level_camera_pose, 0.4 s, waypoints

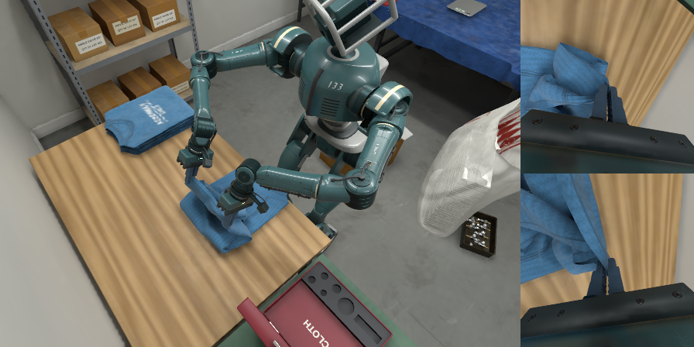R -244 918 673, -32 90 -29, -70 -43 -58, 5. L -101 918 503, -33 90 -28, -68 -43 -60, 4. Base. Camera 1871, 0 80 60, 100 0 0
R439729418468590471430457442005 L475730376467590472432457440004 B500500500

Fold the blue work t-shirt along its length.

R439730418468590472430457442007 L474730376467590473432457440006 B599501499
